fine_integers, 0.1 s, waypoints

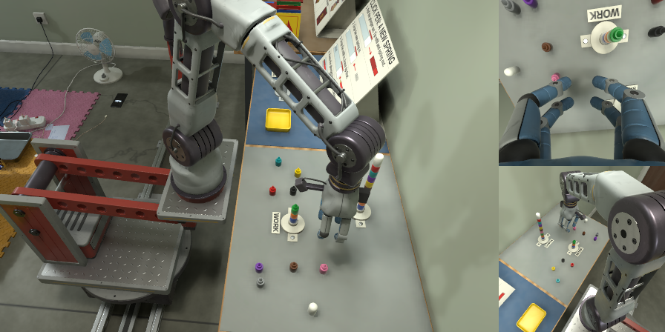R 682 -265 92, 0 0 -100, 9 100 0, 30, tips 18 -23 146, 18 24 146, -18 21 146, -18 -21 146. Camera 545 -725 771, -6 67 -74, 100 9 0
68242,-26463,9179,-1340,-31355,-25,3049,1832,-2286,14627,1842,2363,14632,-1842,2108,14590,-1842,-2131,14606

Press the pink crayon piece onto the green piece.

68911,-28939,8673,-2572,-31286,-10,3039,1832,-2263,14624,1842,2388,14554,-1842,2295,14592,-1842,-2277,14619
